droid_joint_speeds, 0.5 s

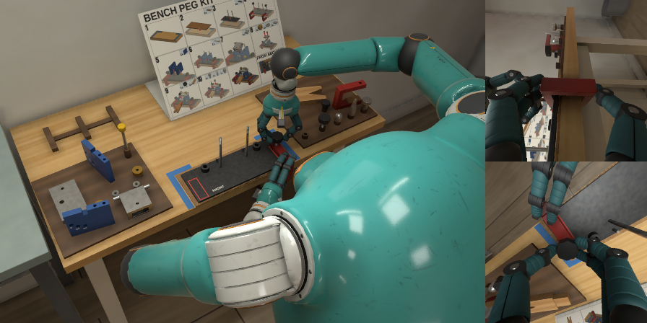R joints 76 48 -65 104 75 -90 12, 454 -128 61, 0 -1 -100, 54 84 -1, 25, tips 0 -21 145, 12 20 146, -12 21 147. L joints 50 29 -89 91 -89 -37 133, 393 -122 -6, 53 -85 0, 1 0 -100, 70, tips 0 47 145, 12 -41 147, -12 -40 147. Torso joints 460. Base. Camera -203 425 934, 54 -37 -75, -53 -85 3

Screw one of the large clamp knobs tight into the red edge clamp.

[-0.12, -0.07, 0.18, -0.01, -0.09, -0.13, 2.03, 0.92, 0.000, 0.007, -0.004, 0.000, -0.006, -0.004, 0.000, -0.006, -0.004, 0.00, 0.00, 0.00, 0.00, 0.00, 0.00, 0.00, 0.56, 0.000, 0.000, 0.000, 0.000, 0.000, 0.000, 0.000, 0.000, 0.000, 0.000, 0.000, 0.000, 0.000]
